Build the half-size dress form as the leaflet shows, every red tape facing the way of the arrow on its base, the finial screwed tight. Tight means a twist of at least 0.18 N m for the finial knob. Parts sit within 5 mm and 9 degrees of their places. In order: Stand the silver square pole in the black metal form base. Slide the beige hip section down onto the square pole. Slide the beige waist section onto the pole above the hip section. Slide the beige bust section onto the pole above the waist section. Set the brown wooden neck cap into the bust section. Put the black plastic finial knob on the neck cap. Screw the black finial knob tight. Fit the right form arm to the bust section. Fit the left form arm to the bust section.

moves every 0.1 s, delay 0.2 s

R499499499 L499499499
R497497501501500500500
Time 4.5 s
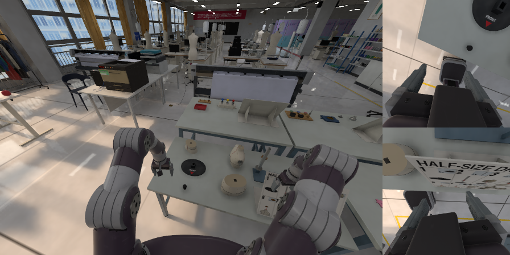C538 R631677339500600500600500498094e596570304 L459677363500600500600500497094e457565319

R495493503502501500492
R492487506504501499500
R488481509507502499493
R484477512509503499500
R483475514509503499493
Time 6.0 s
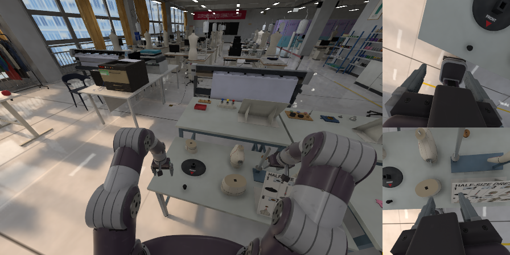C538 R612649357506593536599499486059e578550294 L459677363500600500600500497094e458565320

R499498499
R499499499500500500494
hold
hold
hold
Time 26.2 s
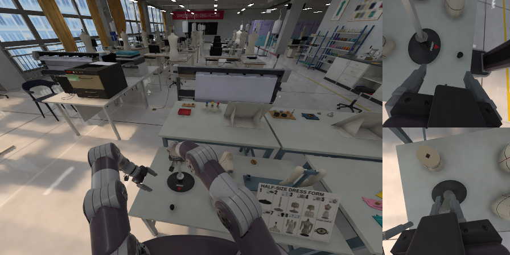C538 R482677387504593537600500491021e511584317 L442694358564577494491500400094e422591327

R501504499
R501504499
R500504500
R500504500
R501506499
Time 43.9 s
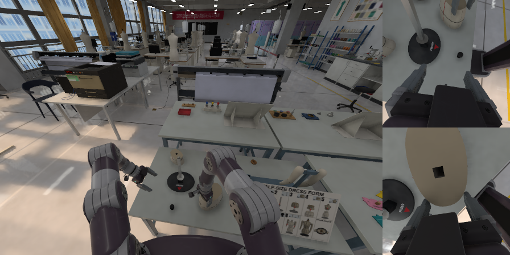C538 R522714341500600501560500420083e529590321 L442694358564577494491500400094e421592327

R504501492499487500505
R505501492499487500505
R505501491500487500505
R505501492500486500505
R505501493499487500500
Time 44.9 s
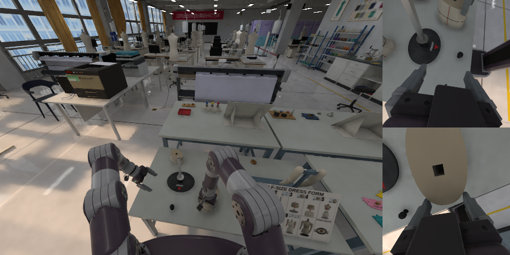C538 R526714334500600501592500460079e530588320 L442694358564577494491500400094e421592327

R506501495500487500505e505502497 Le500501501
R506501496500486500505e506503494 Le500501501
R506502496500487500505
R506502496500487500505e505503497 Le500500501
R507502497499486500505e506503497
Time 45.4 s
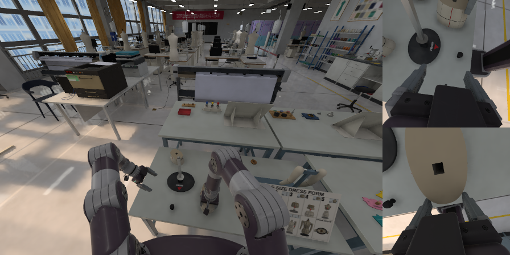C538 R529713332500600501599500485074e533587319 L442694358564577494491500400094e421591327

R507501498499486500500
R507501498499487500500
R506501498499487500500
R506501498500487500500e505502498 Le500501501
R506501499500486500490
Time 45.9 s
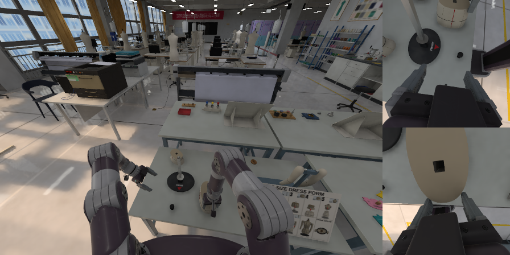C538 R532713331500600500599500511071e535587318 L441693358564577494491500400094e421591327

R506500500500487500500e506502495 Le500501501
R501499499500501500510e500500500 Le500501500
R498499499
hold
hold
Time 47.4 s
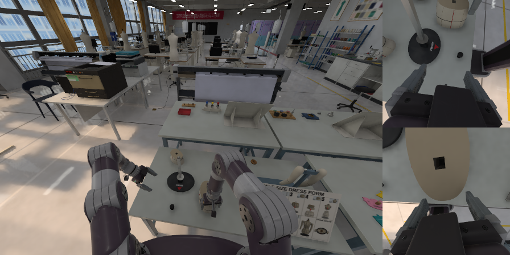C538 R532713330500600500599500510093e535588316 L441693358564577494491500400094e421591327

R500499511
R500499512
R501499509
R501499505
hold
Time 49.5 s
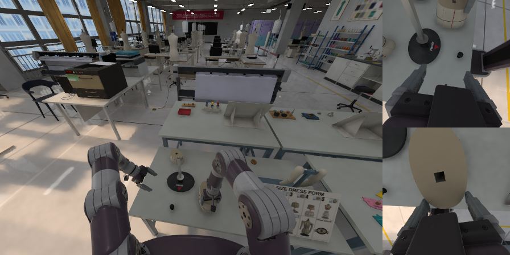C538 R532713336500600500599500513090e537588318 L441693358564577494491500400094e421591327

R507499501500487500500
R507499502500486500500
R507499502500486500500
R506499502500486500500
R506499503500487500500
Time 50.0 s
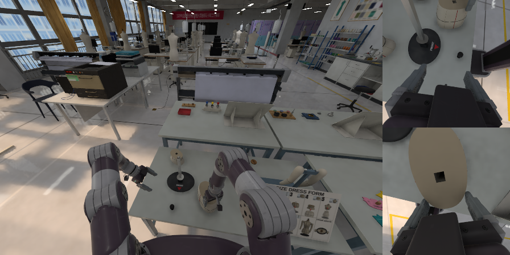C538 R535713337500600500593500537090e539588319 L441693358564577494491500400094e421591327

R506499503500487500500
R506499502500487500500
R506499503500487500500
R506499503500487500500
R505499504500486501500
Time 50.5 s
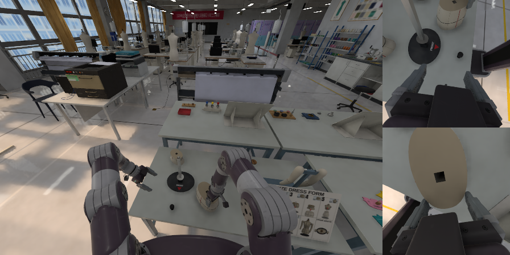C538 R539713339500600500580500560090e541588319 L441693358564577494491500400094e421591327

R504499504501486500500
R504499504501487500500
R504499505500487500500
R504499505500487500500
R504499505500486500500
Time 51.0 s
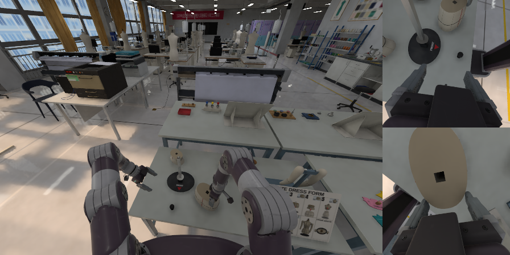C538 R541713341500600500562500579090e543589320 L441693358564577494491500400094e421591327

R503499505501486500500
R503499505501487500500
R503499505500487500500
R502499506500487500500
R502499506500487500500
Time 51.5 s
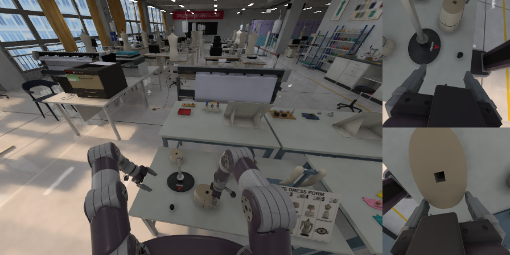C538 R543713345500600500539500592090e545590321 L441693358564577494491500400094e421591327

R501499506500487500500
R501499504500489500500
R501499503500492500500
R501499502500494500500
R500499501500496500500
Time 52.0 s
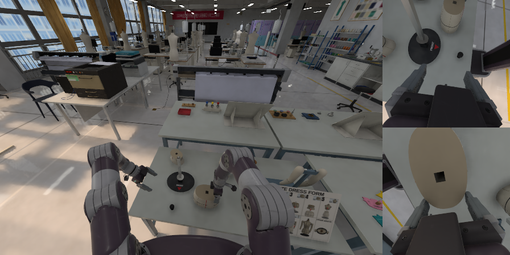C538 R543713348500600500516500599090e545590322 L441693358564577494491500400094e421591327

R500499500500498501500
hold
hold
hold
R501499499500500500514
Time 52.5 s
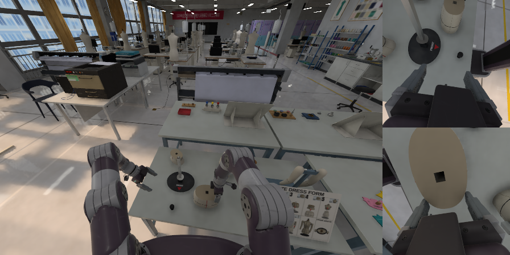C538 R543713349500600500509500600090e546591323 L441693358564577494491500400094e421591327

hold
hold
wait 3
R500493499
R500486500500500500497
R500481500
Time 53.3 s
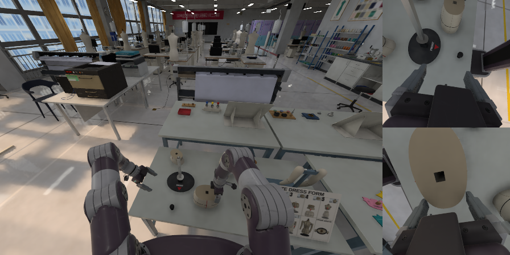C538 R543713349500600500509500600094e546591323 L441693358564577494491500400094e421591327

R500478498500500500491
R500476496
R500477495500500500496
R499480495
R499485495
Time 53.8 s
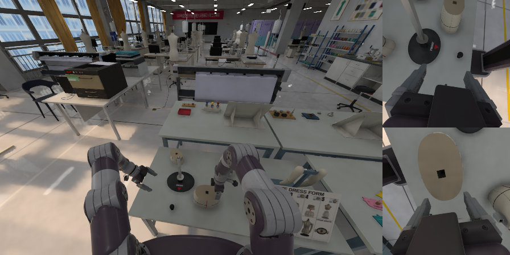C538 R543703349500600501509500600083e546582319 L441693358564577494491500400094e421591327

R500492497
R501497499
hold
hold
hold
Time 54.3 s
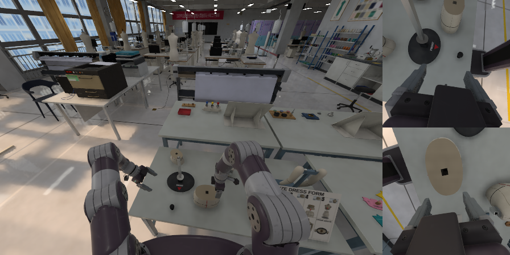C538 R543696347500600500509500600079e545576316 L441693358564577494491500400094e421591327

R502500500501500500500
R507500504502500499500
R512500509505501497500
R516500514508502496500
R519500519510502496500
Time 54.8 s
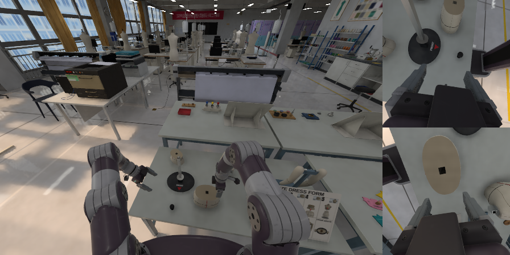C538 R545696349501600503510497600079e546576316 L441693358564577494491500400094e421591327

R520498524512501497500
R519497527513500499500e510503502 Le500501500
R516496528514500502500e512502504
R510496526514499505500
R503495523513498508500e513504501 Le499501500
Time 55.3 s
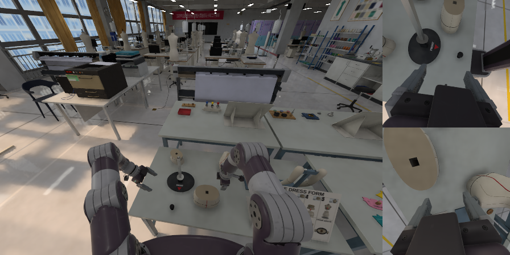C538 R554696362505597523511477597079e550578316 L441693358564577494491500400094e421591327

R497496516510497512500
R490496507507496516500e516505499 Le500500500
R487498496502495517500e515505498
R486499487497495518500e515505500
R487501478492495517500e515505501
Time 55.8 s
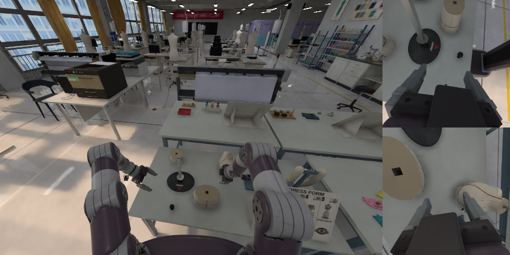C538 R553694370484591539513463592079e558579317 L441693357564577494491500400094e421591327

R489501472489494515500e514504501
R492501468487495513500
R496501467486496510500e511504501 Le500501500
R499500470487496507500
R500500475489497505500
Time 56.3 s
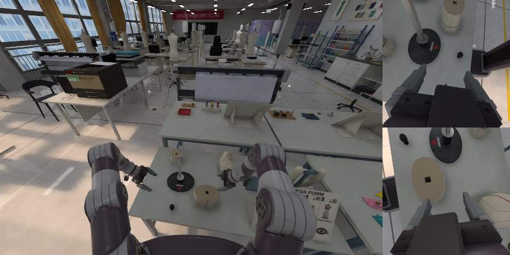C538 R547695357457588520513484598079e565581318 L441694358564577494491500400094e421591327

R501500481492498503500e505503500 Le500501501
R501500488495498502500
hold
hold
R500499499
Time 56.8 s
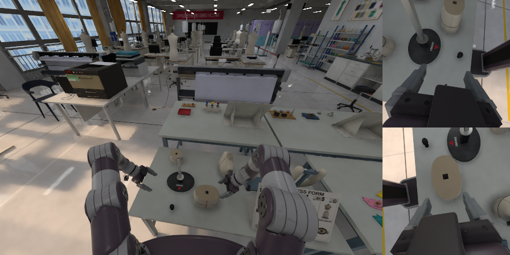C538 R547695347450587505509500600079e568582317 L441693358564577494491500400094e421591327

hold
L501499499
R501501499 L504500499
R502502500 L507501498500500501500
R503504501 L512503497500500502500
R504506500 L517505497501500503495
R506509500 L522507496501500504500
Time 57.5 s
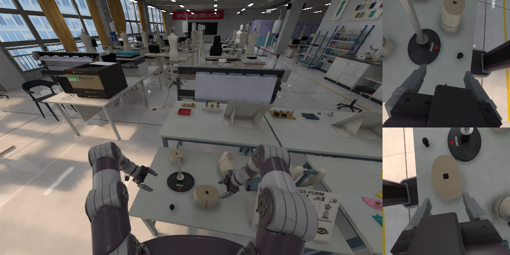C538 R547696347450587505509500600079e569582317 L443694357564577494491500400094e422591328

R506511501 L526508495500500504497
R506512501500501500500 L528509496500500504500
R505513501 L528511496501500504497
R504513500 L527511496501500505500
R504513501 L526511496500500505500
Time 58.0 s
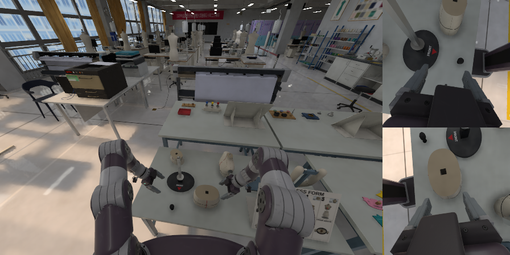C538 R550702348450587505509500600079e571588319 L455699356558581494491500400086e431589331

R503513500 L527512497501500504500
R502513500 L527513498501500504497
R501513499 L526514498501500503507
R500512499 L526514498
R500512499 L526515498
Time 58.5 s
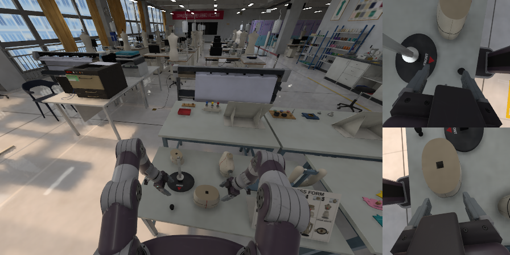C538 R552709349450586504509500600079e573595321 L470706354551586495490500400080e444591334

R500513499 L525517499500500500500
R500514499 L525518500
R500514499 L525519499
R500513499 L525518499
R499512499 L525517499
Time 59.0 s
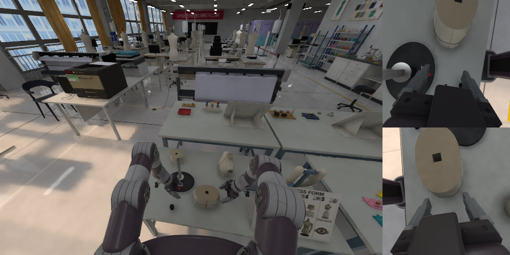C538 R552717348450587505510500600079e573602323 L485715354549587495490500400080e456599337

R499512500 L525516498
R499511499 L524515498
R498509500 L521512498
R496507500 L517508498
R496505499 L512504497
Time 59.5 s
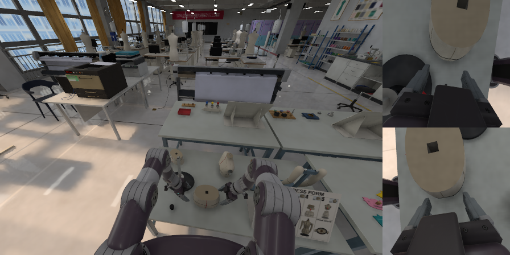C538 R551725348450586505510500600079e573609323 L499725354549587495490499400080e467609337

R498503499 L508502497
R499501500 L504501498
hold
R499499499
hold
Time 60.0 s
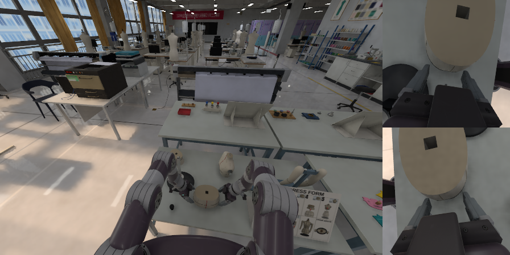C538 R550728349450587505510500600079e572612324 L505728353549587495490500400080e472612336

hold
hold
R499499499
R498499499
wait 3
R499499499 L501499499
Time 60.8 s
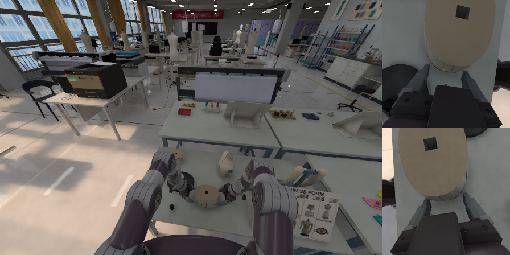C538 R550728349450587505510500600079e572612324 L505728353550587495490500400080e472612336

R497499499 L503499499
R495499500 L504499499
R494499500 L504499499
R494499500 L504499499
R494499499 L504499499
L505499499
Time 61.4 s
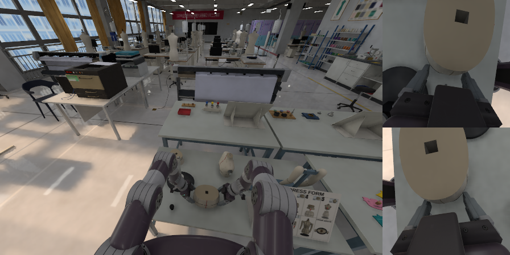C538 R548728349450587505510500600079e571612324 L507728353549587495490500400080e473612336

L505499499500500499497
L504499499500500499509
hold
hold
hold
hold
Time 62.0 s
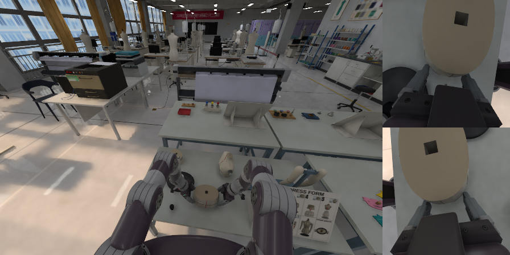C538 R548728349451587505510500599080e570612324 L507728353548587495490500400080e474611336

R494498499 L505497498
R494494499 L505493498
R494490498 L505489499
R493487498 L505487499
R493486498 L505485498
R493486498 L505484498
R494487498 L505486498
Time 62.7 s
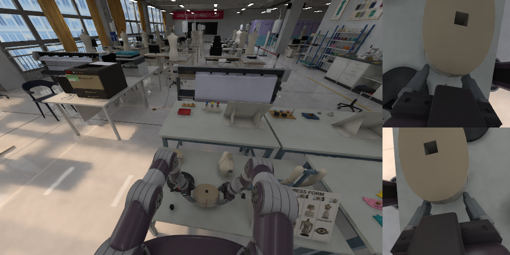C538 R548724349452587505510500599080e570608324 L507725353548588496491500400081e474608335

R494489499 L506488499
R493493499 L506492499
R493497498
R493499498 L505498498
hold
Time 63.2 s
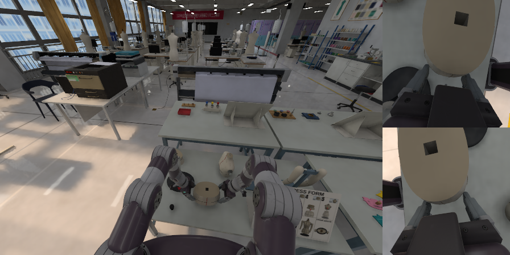C538 R548718349452587505510500599080e570602323 L507719353548588496491500400081e474602335

hold
R493497498 L506497498
R494493498 L506493498
R493488498 L505486499
R493482498 L505480499
R493476498 L505475498
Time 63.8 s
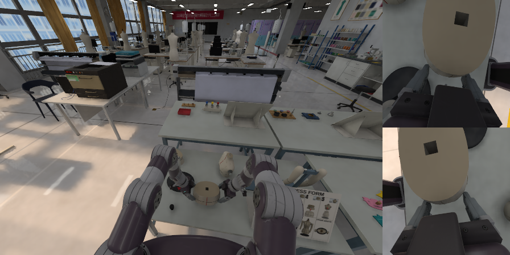C538 R548716349452587505510500599080e570600323 L507717353548588496491500400081e474600335

R494470498 L505469498
R493467499 L505466499
R493466499 L504466499
R493465499 L504465499
R493466499 L504465499
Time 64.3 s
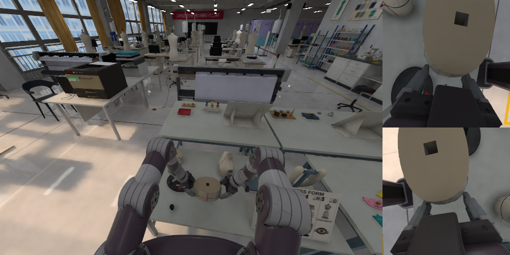C538 R548701349452588506510499599080e569588320 L507701353548588496491500400081e473587332

R493467499 L504466499
R493468499 L504468499
R493469500 L504468499
R493469499499500502500 L504468499
R493470499 L504470500499502498500
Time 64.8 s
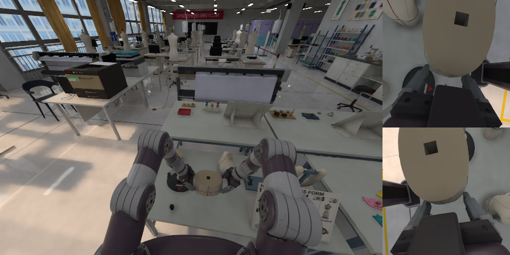C538 R547683350452587506510499599080e567573315 L506684353548588496491500400081e471572326

R493470500 L504470500
R493471500 L503470500500501498500
R492471501 L502470500
R490471503 L500470502
R488471505 L498470504
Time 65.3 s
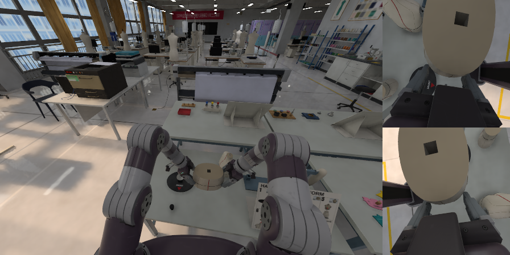C538 R547667350452588506511500599080e564561308 L506668354548588495490500400081e469561318

R485472507 L496471507
R484474508 L494473508
R483478509 L492478509
R483483510 L491483510
R482487511 L489488511
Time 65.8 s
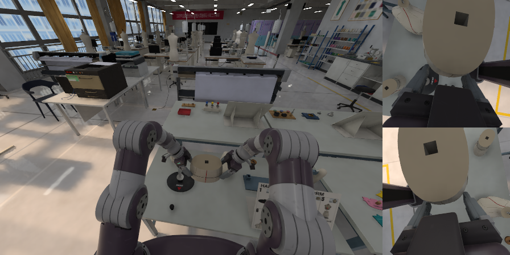C538 R542652354452588506511500599080e560553303 L502653358548587495490500400081e465554312

R481490512 L485491512
R479492513 L481493513
R477493513500500501500 L478494514
R476493513 L475495515
R476494514 L473496516
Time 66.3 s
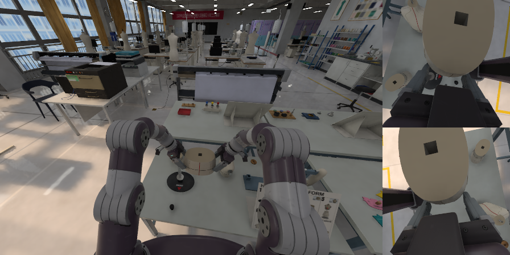C538 R533647361451587505511500599080e556553304 L493648365549587494490500401081e460554313

R476496515 L474497517500500500500
R474496515 L478497516
R473498515 L481499514
R506500495500500500500 L505499495
R518500488
